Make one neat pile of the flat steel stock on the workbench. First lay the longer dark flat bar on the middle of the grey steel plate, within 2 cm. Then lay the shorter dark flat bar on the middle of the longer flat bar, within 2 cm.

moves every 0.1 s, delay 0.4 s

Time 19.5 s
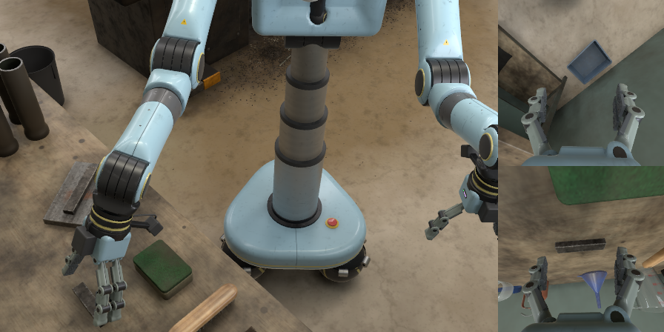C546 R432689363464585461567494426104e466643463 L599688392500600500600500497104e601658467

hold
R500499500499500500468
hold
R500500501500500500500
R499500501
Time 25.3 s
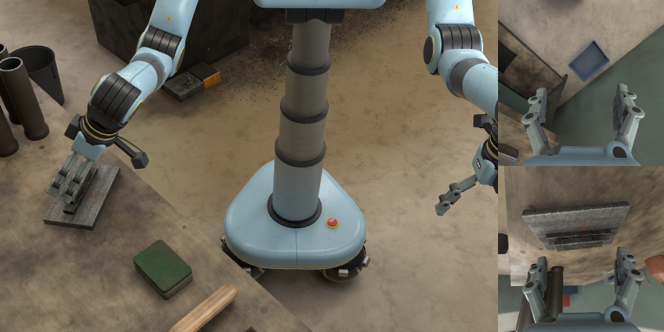C546 R414675424445583501483489402103e451658497 L599671392500600500600500497104e601639467

R500484500493501504500
hold
hold
hold
R500500500
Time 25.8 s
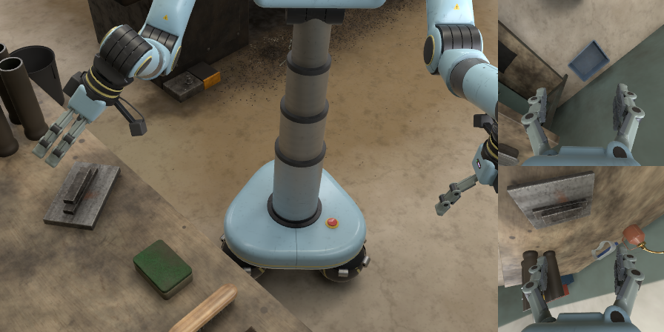C546 R414656424435574483485466407103e450659499 L599671392500600500600500497104e601639467

hold
hold
hold
hold
hold
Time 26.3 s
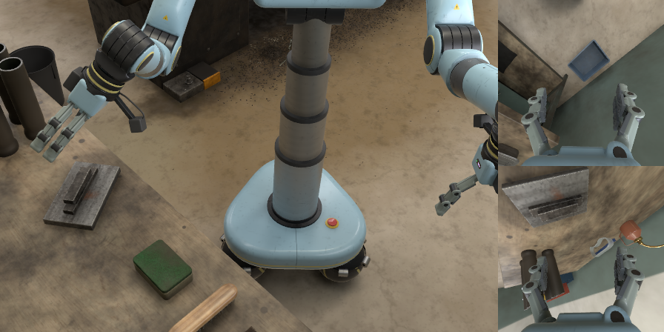C546 R414656424435574482485465408103e450659499 L599671392500600500600500497104e601639467

hold
hold
hold
hold
hold
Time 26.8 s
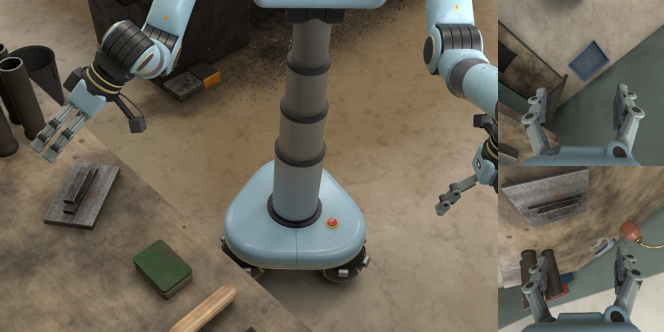C546 R414656424435574482485465408103e450659499 L599671392500600500600500497104e601639467

done
